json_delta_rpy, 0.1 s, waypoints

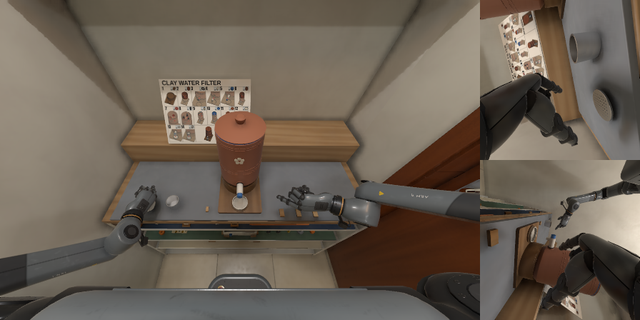R 433 -205 173, 83 38 -40, -35 92 14, 71, tips 16 -13 122, 29 106 123, 6 44 75, -13 40 67. L 450 418 108, 56 68 -47, -81 58 -13, 62, tips 17 8 123, 28 -98 126, 6 -44 75, -13 -40 67. Base. Head 0 50. Camera 127 0 726, 64 0 -77, 0 -100 0

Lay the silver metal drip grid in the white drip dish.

{"right": {"position": {"x": -0.3, "y": -0.8, "z": 0.6}, "thumb": {"thumb_x": 0.2, "thumb_y": 0.0, "thumb_z": 0.0}, "index": {"index_x": 0.0, "index_y": -0.1, "index_z": 0.0}, "middle": {"middle_x": 0.0, "middle_y": 0.1, "middle_z": -0.4}, "ring": {"ring_x": 0.0, "ring_y": 0.0, "ring_z": 0.4}}, "left": {"position": {"x": -10.0, "y": 0.0, "z": -30.0}, "rotation": {"roll": 0.7, "pitch": -0.9, "yaw": -2.1}, "grip": 0.58, "thumb": {"thumb_x": 0.0, "thumb_y": -8.0, "thumb_z": 2.0}, "index": {"index_x": 0.0, "index_y": 2.0, "index_z": 1.0}, "middle": {"middle_x": 0.0, "middle_y": 0.0, "middle_z": -0.1}, "ring": {"ring_x": 0.3, "ring_y": 0.1, "ring_z": 1.6}}, "head": {"pan": 0.2, "tilt": 0.0}}
